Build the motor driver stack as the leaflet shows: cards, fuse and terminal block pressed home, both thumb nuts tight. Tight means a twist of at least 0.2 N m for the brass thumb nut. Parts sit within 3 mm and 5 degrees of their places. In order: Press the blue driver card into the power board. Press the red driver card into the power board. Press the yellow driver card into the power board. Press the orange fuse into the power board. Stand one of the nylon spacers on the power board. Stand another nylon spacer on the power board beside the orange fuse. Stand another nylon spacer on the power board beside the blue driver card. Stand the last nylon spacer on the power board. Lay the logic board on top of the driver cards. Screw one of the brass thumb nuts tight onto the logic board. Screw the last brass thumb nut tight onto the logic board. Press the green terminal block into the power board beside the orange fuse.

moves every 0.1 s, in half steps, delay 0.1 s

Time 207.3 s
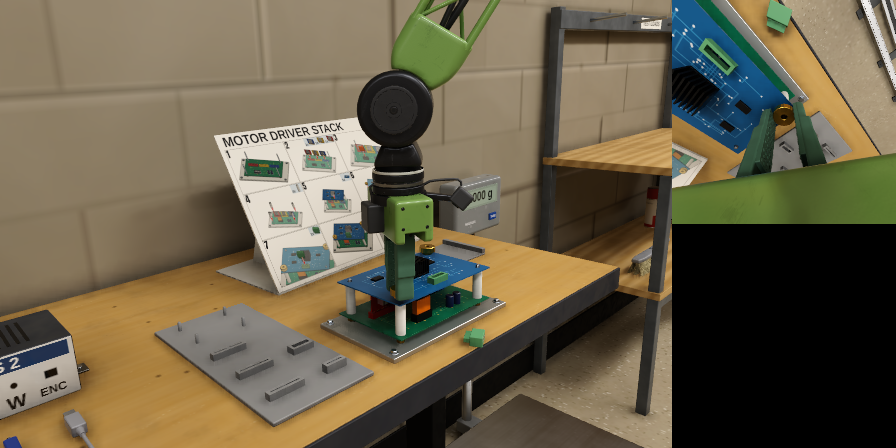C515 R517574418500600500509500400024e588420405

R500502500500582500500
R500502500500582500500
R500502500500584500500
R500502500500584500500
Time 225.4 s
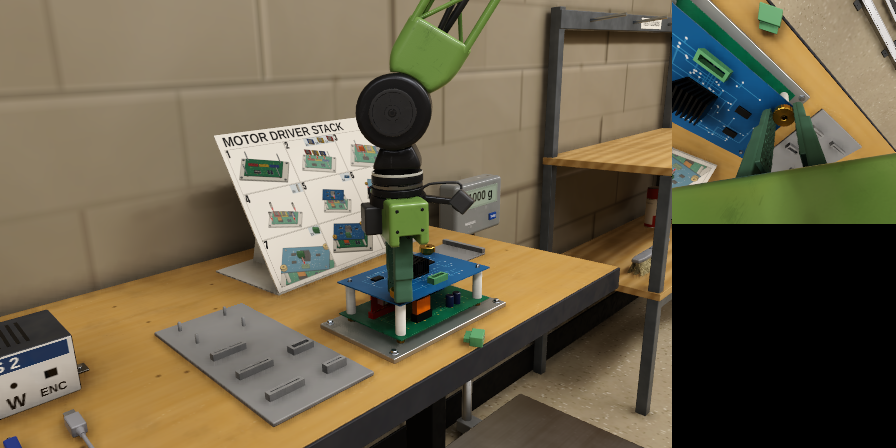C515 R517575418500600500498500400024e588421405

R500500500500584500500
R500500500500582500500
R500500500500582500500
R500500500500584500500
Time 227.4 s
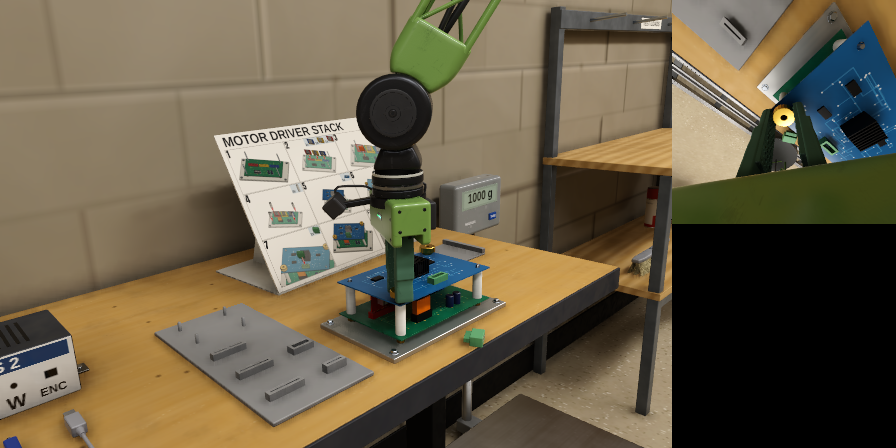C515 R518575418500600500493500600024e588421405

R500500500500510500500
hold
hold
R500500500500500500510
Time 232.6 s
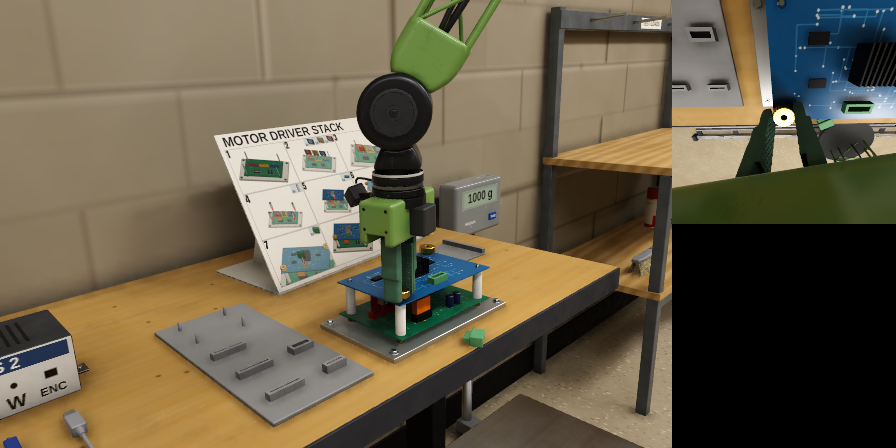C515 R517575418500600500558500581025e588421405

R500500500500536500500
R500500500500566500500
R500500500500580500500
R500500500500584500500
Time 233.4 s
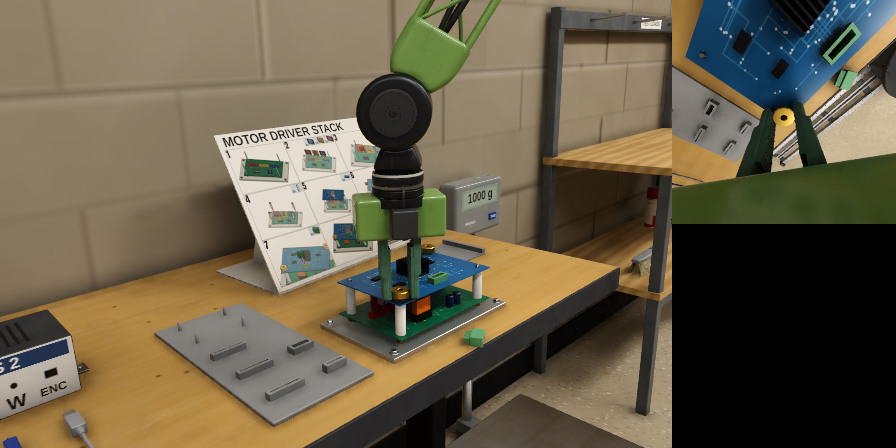C515 R517575418500600500600500492024e588421405

R500500500500582500500
R500500500500584500500
R500500500500584500500
R500500500500584500500
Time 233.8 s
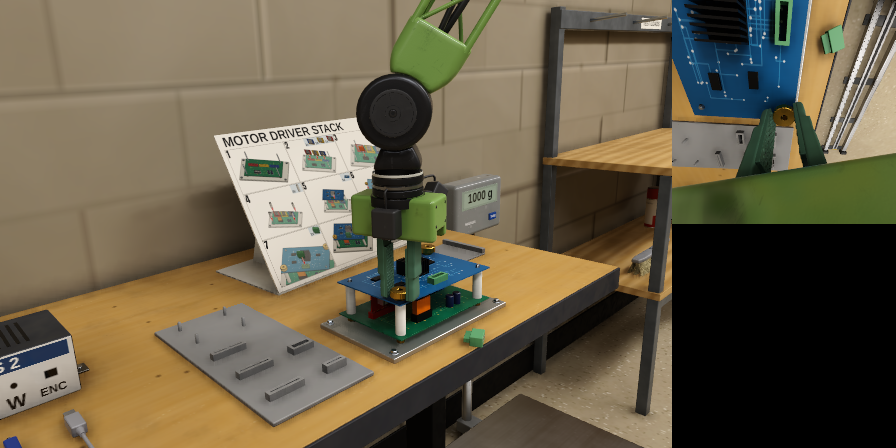C515 R518575418500600500577500436024e588421405

R500500500500584500500
R500500500500584500500
R500500500500584500500
R500500500500582500500
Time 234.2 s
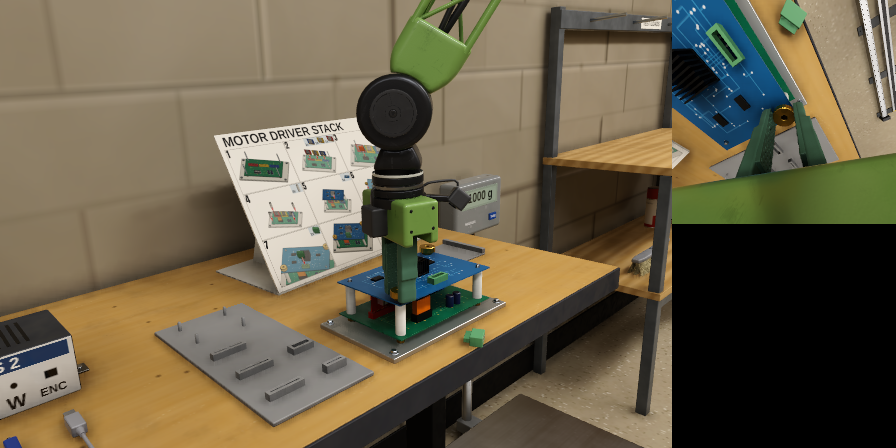C515 R518575418500600500526500403024e588421405

R500500500500582500500
R500500500500584500500
R500500500500584500500
R500500500500584500500
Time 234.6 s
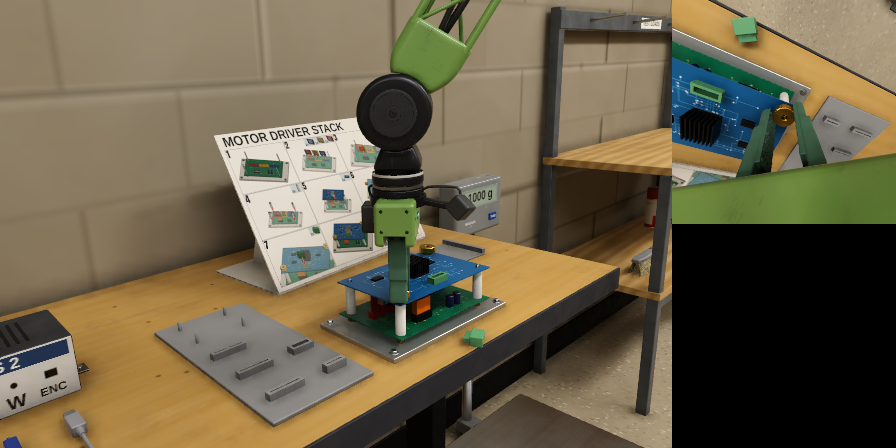C515 R518575418500600500465500406024e588421405

R500500500500584500500
R500500500500584500500
R500500500500582500500
R500500500500582500500
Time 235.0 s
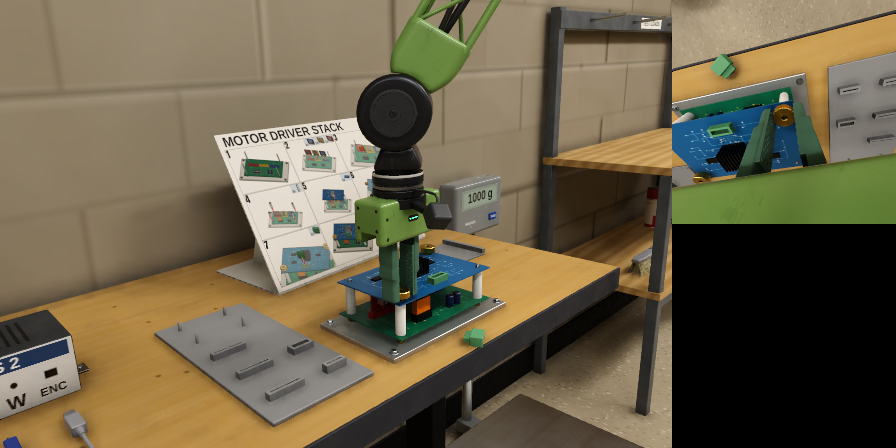C515 R517575418500600500417500444024e588421405

R500500500500584500500
R500500500500584500500
R500500500500584500500
R500500500500584500500
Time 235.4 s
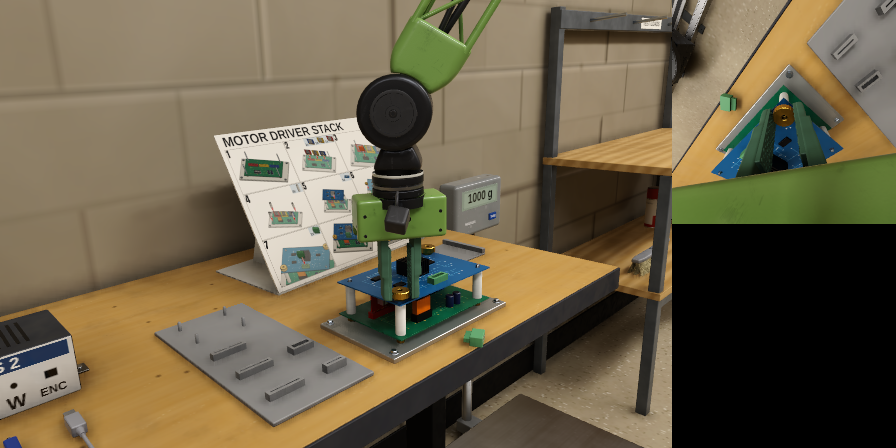C515 R517575418500600500400500502024e588421405

R500500500500584500500
R500500500500582500500
R500500500500582500500
R500500500500584500500
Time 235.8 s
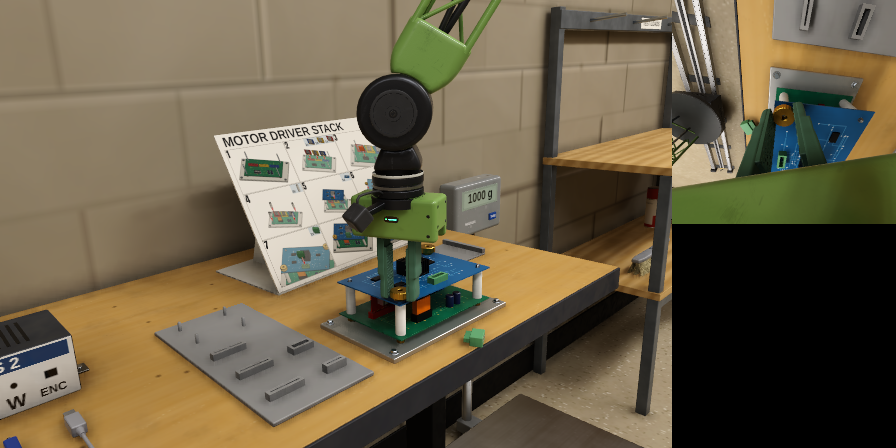C515 R517575418500600500420500559024e588421405

R500500500500584500500
R500500500500584500500
R500500500500584500500
R500500500500582500500
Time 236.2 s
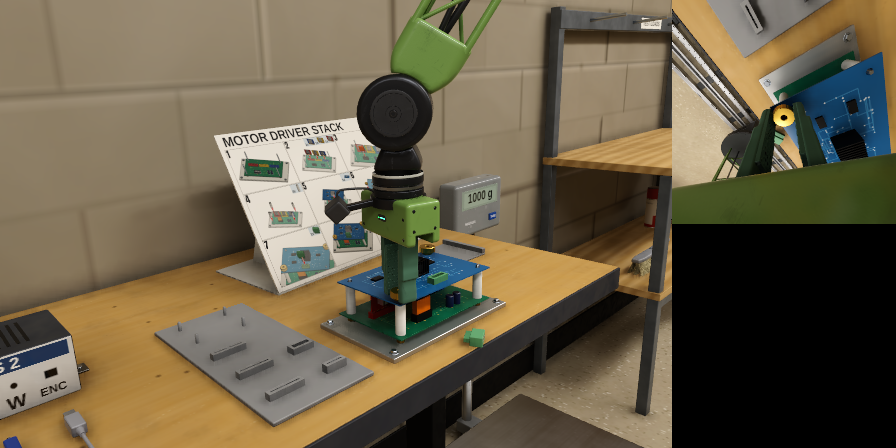C515 R517575418500600500469500595024e588421405

R500500500500562500500
R500500500500530500500
hold
hold
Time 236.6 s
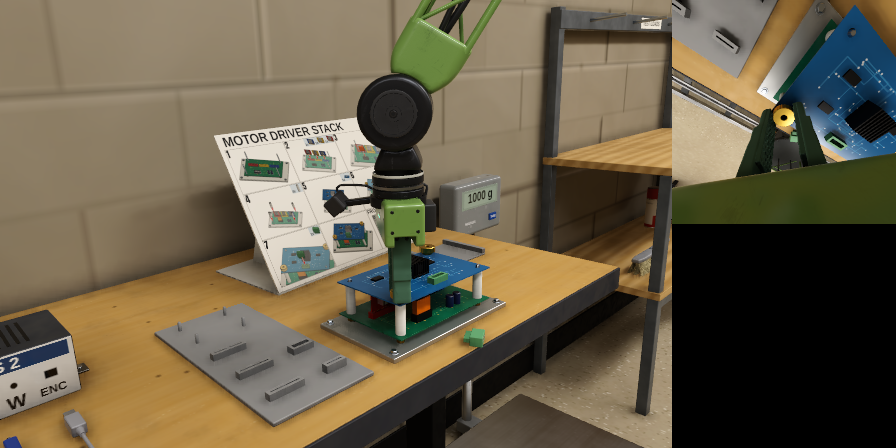C515 R517575418500600500497500600024e588421405

R500500500500500500510
R500500500500500500508
hold
hold
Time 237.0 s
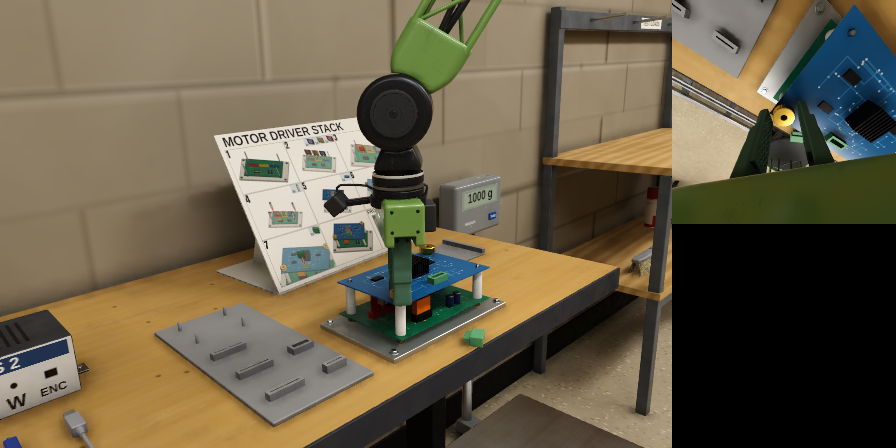C515 R517575418500600500497500600032e588421405

R500500500500490500500
R500500500500462500500
R500500500500432500500
R500500500500418500500
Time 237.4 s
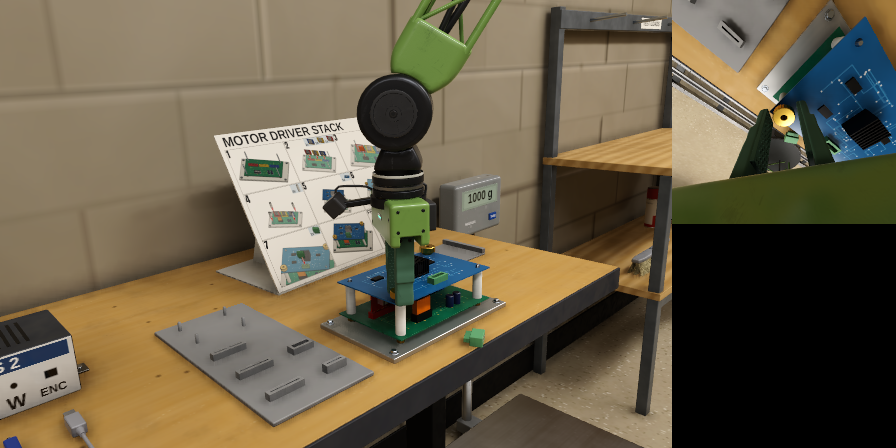C515 R517575418500600500471500596032e588421405

R500500500500416500500
R500500500500416500500
R500500500500416500500
R500500500500416500500
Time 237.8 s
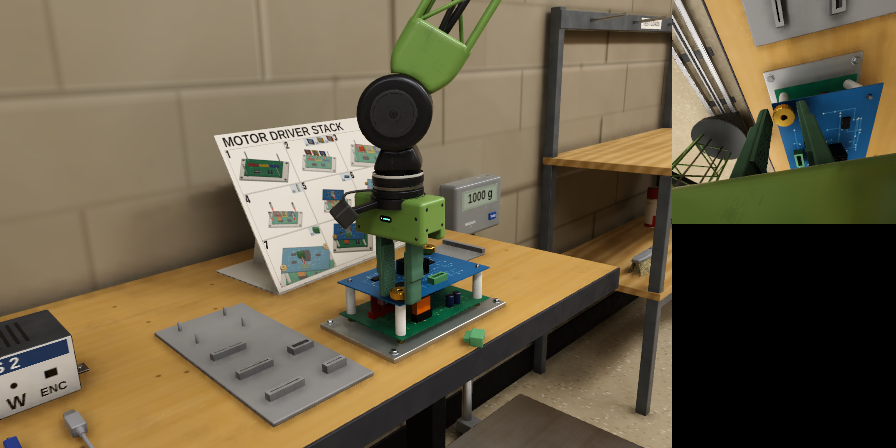C515 R517575418500600500421500561032e588421405

R500500500500416500500
R500500500500416500500
R500500500500416500500
R500500500500416500500
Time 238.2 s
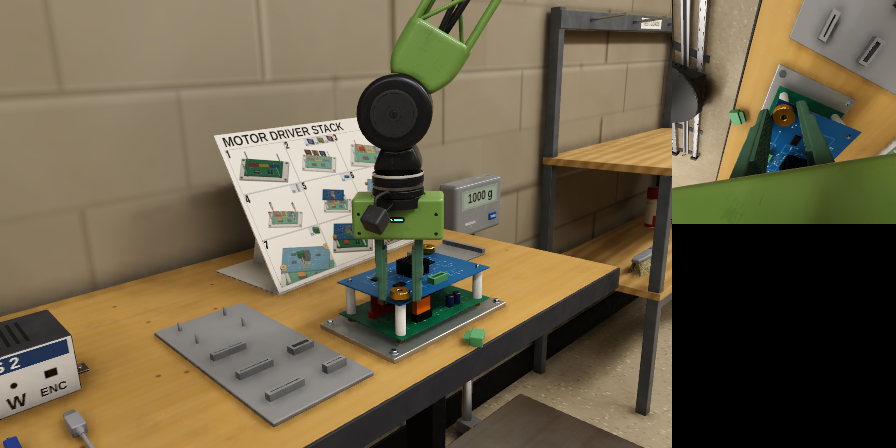C515 R517575418500600500400500503032e588421405

R500500500500416500500
R500500500500416500500
R500500500500416500500
R500500500500418500500
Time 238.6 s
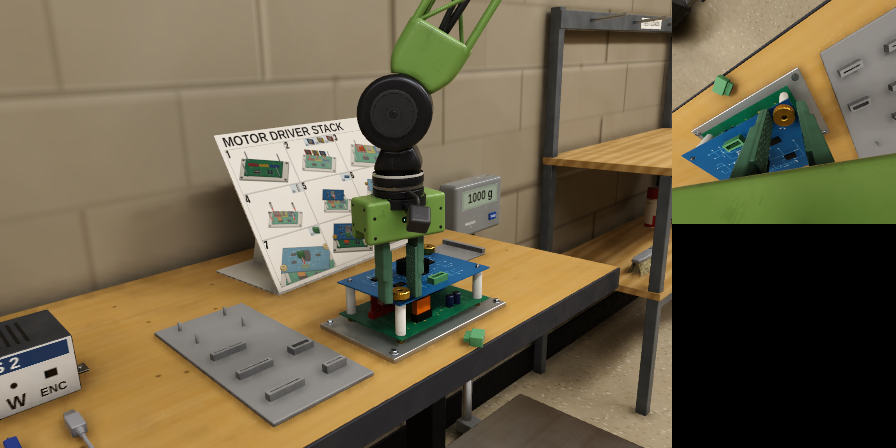C515 R517575418500600500417500444032e588421405

R500500500500418500500
R500500500500416500500
R500500500500416500500
R500500500500416500500
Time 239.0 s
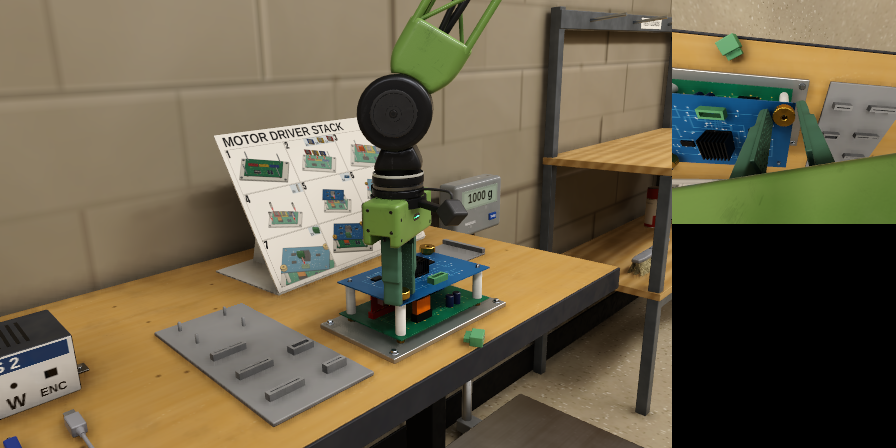C515 R517575418500600500465500407032e588421405

R500500500500416500500
R500500500500416500500
R500500500500416500500
R500500500500416500500
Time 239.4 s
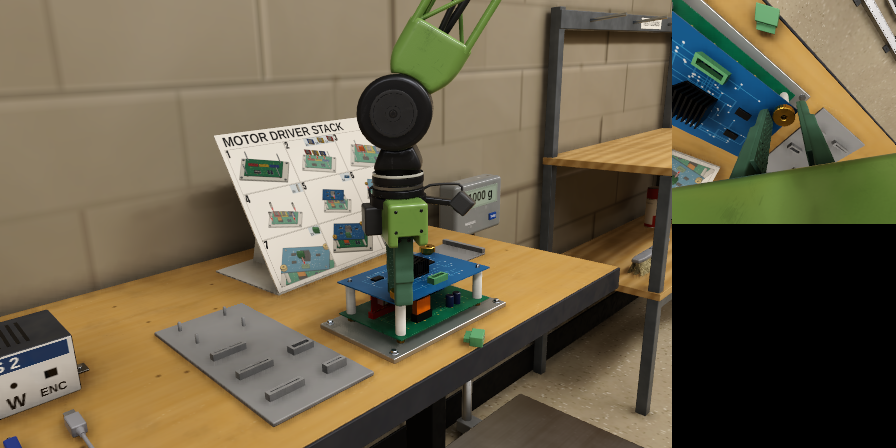C515 R517575418500600500526500403032e588421405

R500500500500416500500
R500500500500416500500
R500500500500416500500
R500500500500416500500
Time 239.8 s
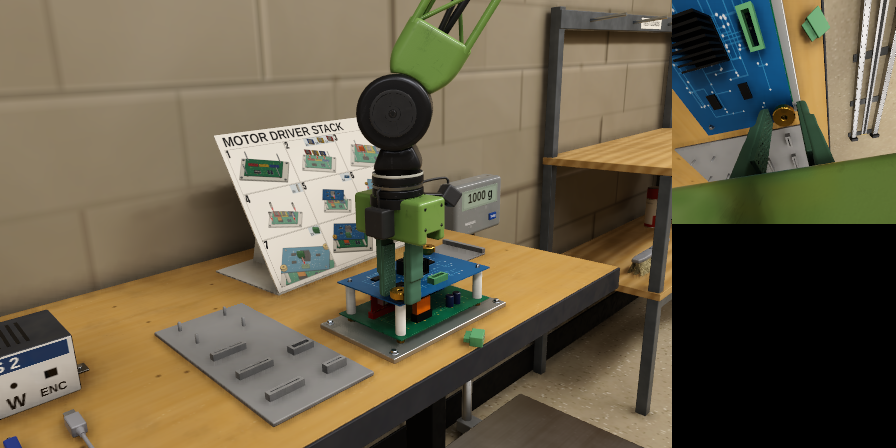C515 R517575418500600500577500437032e588421405

R500500500500416500500
R500500500500416500500
R500500500500416500500
R500500500500416500500
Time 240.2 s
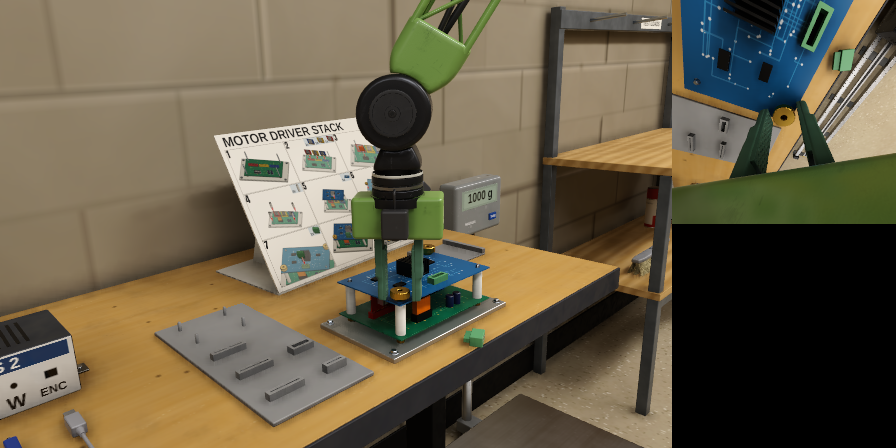C515 R518575418500600500600500494032e588421405

R500500500500416500500
R500500500500416500500
R500500500500416500500
R500500500500424500500
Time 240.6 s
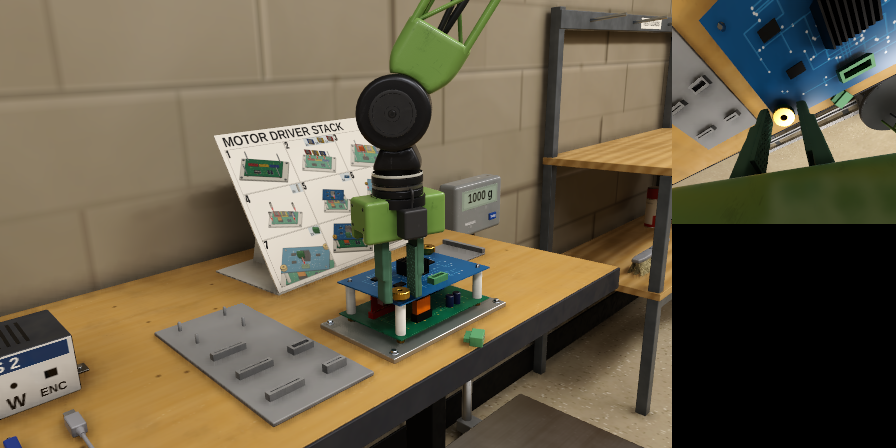C515 R518575418501600500585499553032e588421405

R500500500500454500500
hold
hold
R500500500500502500468
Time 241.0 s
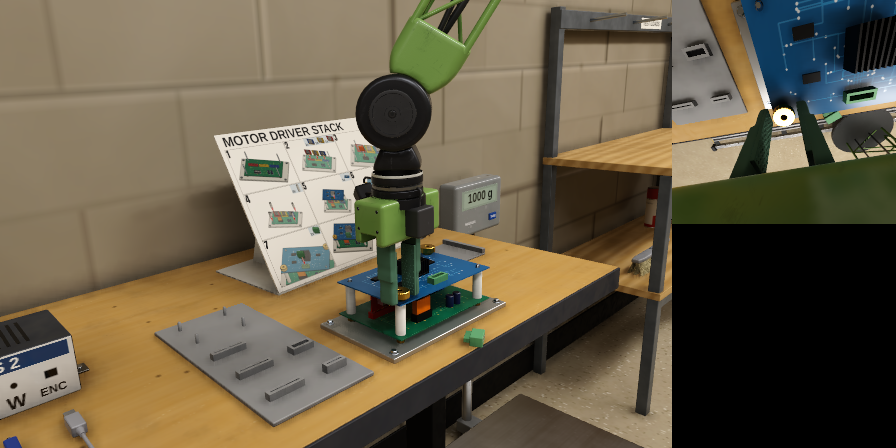C515 R518575418501600500572499569032e588421405

hold
hold
hold
R500500500500508500500
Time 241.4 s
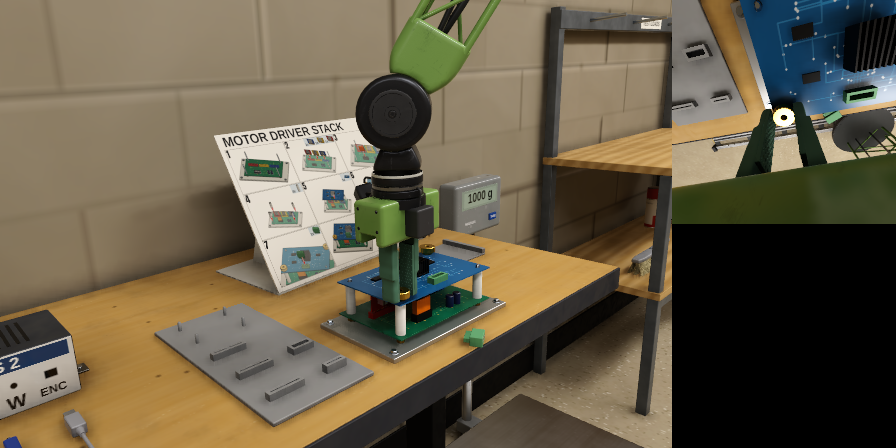C515 R518575418501600500573499569024e588421405

R500500500500536500500
R500500500500568500500
R500500500501582502500
R500500500501584502500
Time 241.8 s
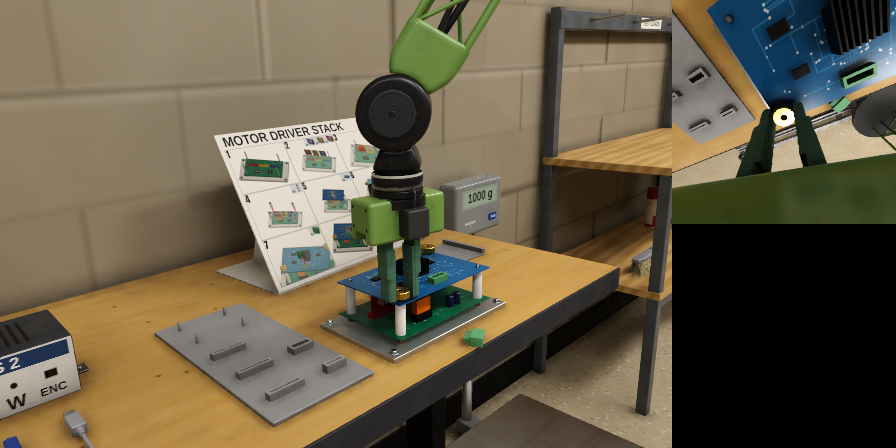C515 R518575418500600500594500534024e588421405

R500500500500584500500
R500500500498584501500
R500500500500584500500
R500500500500584500500
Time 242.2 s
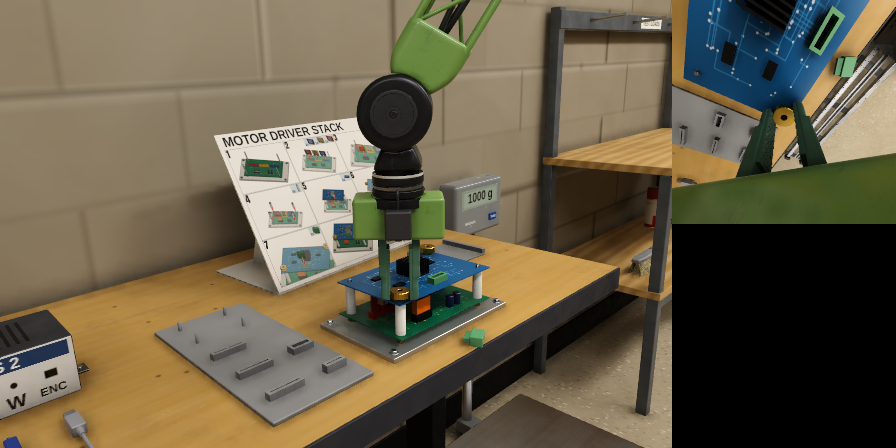C515 R517575418500600500596500473024e588421405

R500500500500584500500
R500500500500584500500
R500500500500584500500
R500500500500584500500
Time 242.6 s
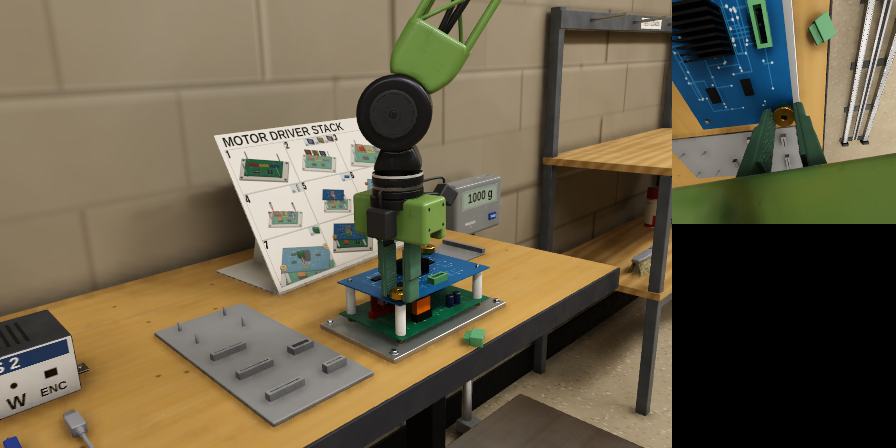C515 R517575418500600500562500422024e588421405

R500500500500584500500
R500500500500582500500
R500500500500582500500
R500500500500584500500
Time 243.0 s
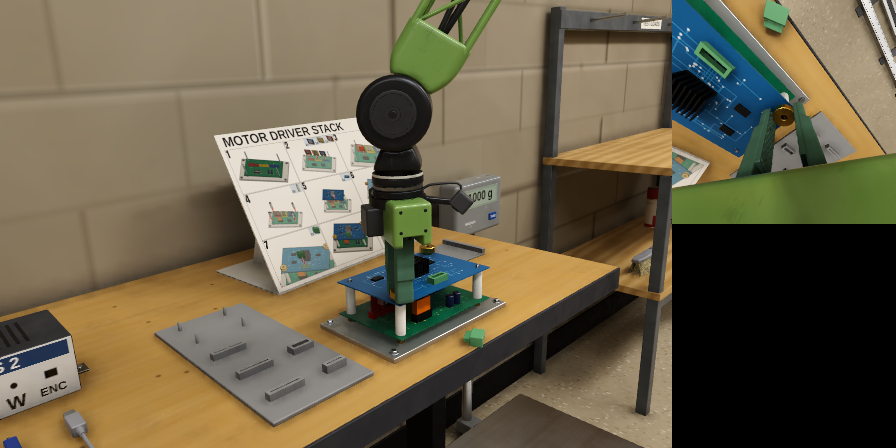C515 R517575418500600500506500400024e588421405

R500500500500584500500
R500500500500584500500
R500500500500584500500
R500500500500584500500
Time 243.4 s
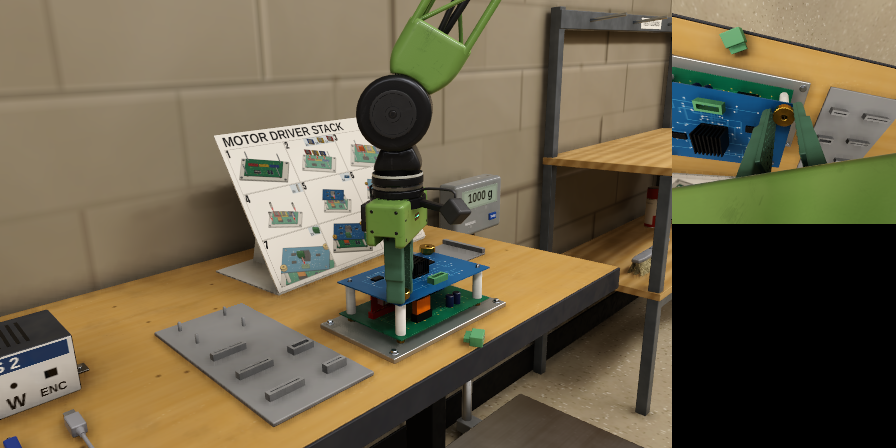C515 R517575418500600500446500416024e588421405

R500500500500584500500
R500500500500584500500
R500500500500584500500
R500500500500584500500
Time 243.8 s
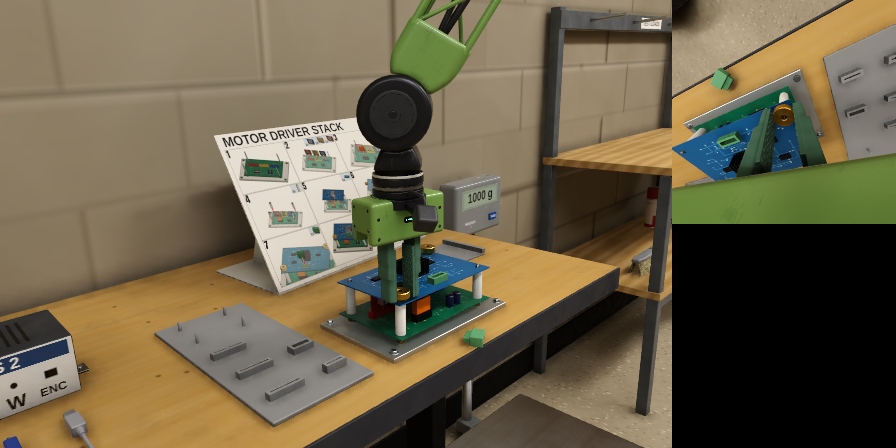C515 R517575418500600500407500463024e588421405

R500500500500584500500
R500500500500584500500
R500500500500584500500
R500500500500584500500
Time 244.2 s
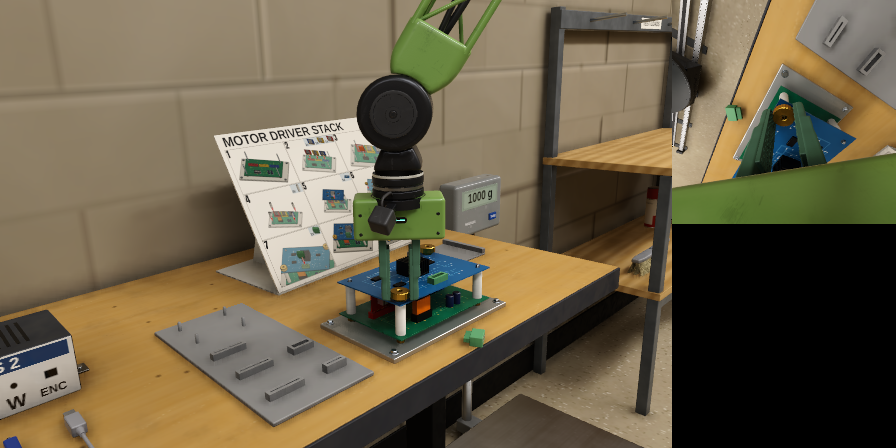C515 R517575418500600500403500524024e588421405

R500500500500584500500
R500500500500576500500
R500500500500546500500
hold
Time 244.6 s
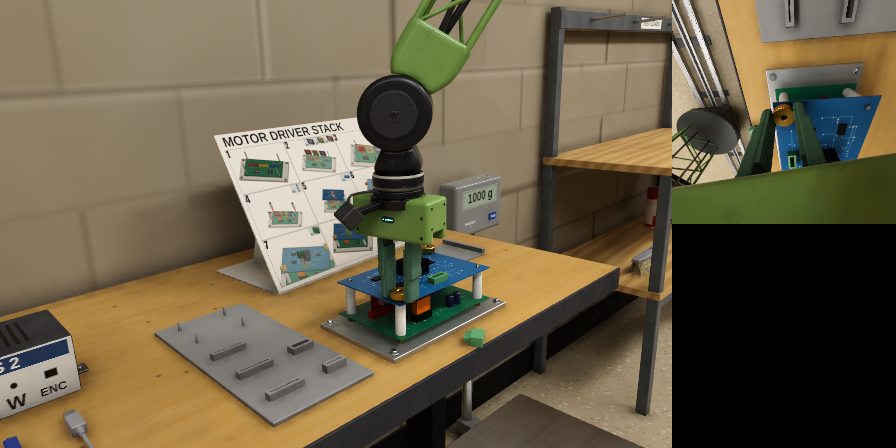C515 R517575418500600500426500567024e588421405

R500500500500504500500
hold
hold
R500500500500534500500
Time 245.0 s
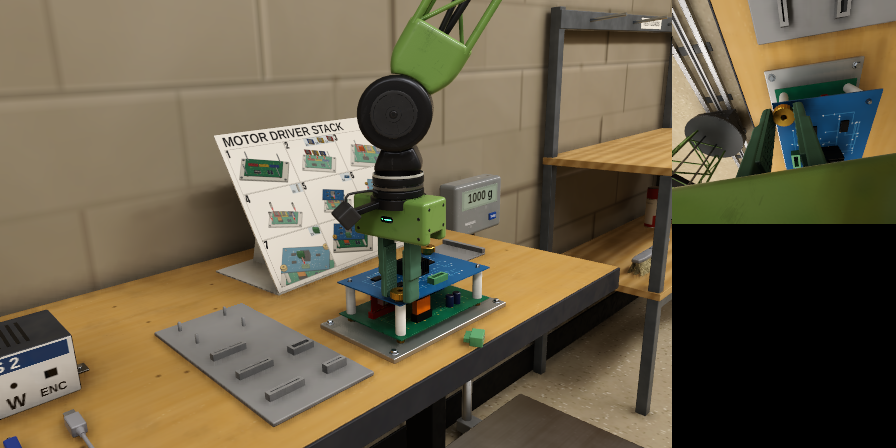C515 R517575418500600500427500568024e588421405

R500500500500568500500
R500500500500582500500
R500500500500582500500
R500500500500580500500
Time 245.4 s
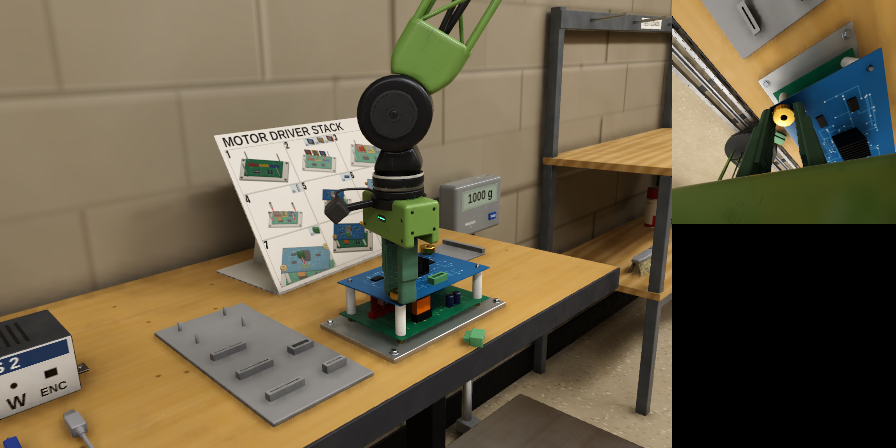C515 R518575418500600500472500596025e588421405

R500500500500556500500
R500500500500524500500
hold
hold
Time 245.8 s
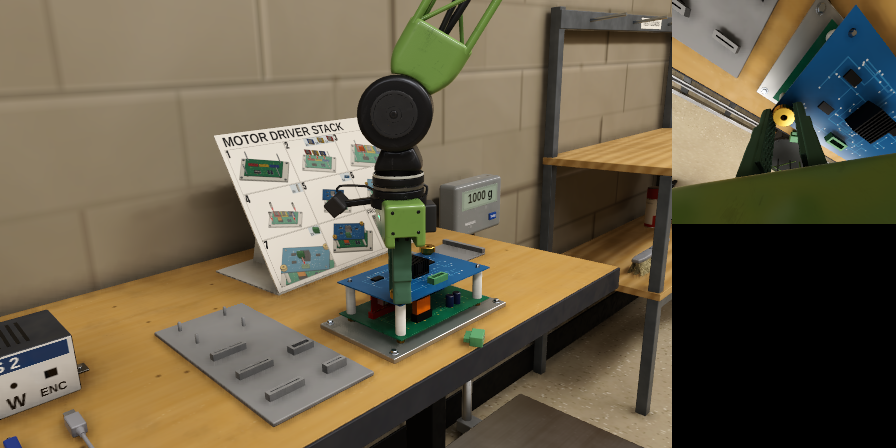C515 R518575418500600500497500600024e588421405

R500502500
R500506500
R500510500
R500514500
hold
hold
R500514500
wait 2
R500506500500500500510
R500498500500500500508
R500496500
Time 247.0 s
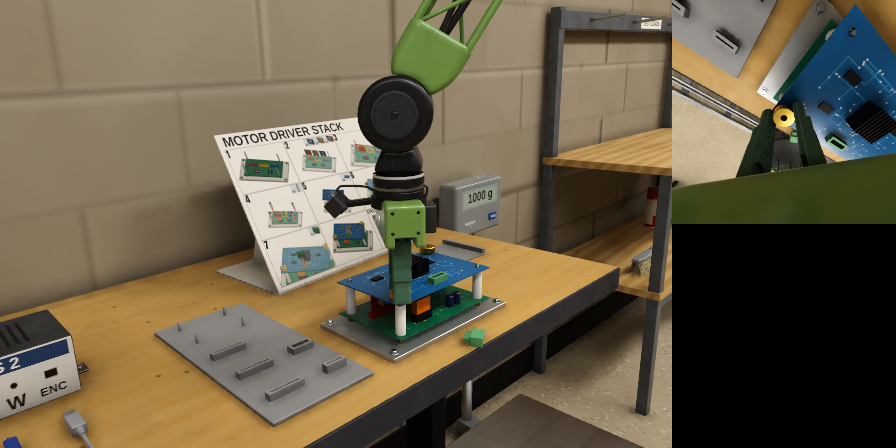C515 R517576418500600500497500600029e588421405

hold
hold
hold
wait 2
R500494500
